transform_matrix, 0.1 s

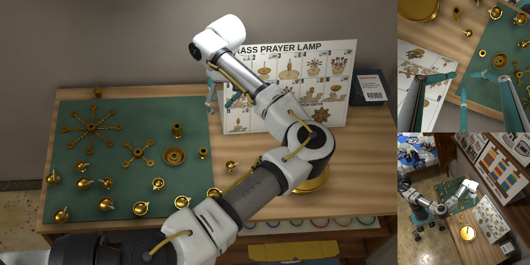R 599 -398 159, 0 1 -100, 12 99 1, 41, tips 0 -27 199, 24 13 199, -23 13 199. Base. Camera -177 -257 1183, 55 -6 -83, -7 -100 3
matrix: -0.993 0.116 0.002 0.599 0.116 0.993 0.008 -0.398 -0.001 0.008 -1.000 0.159; gripper: 0.041; thumb: 0.000 -0.027 0.199; index: 0.024 0.013 0.199; middle: -0.023 0.013 0.199
base: 0.000 0.000 0.000

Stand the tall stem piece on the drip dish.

matrix: -0.993 0.115 -0.002 0.594 0.115 0.993 -0.001 -0.326 0.001 -0.001 -1.000 0.150
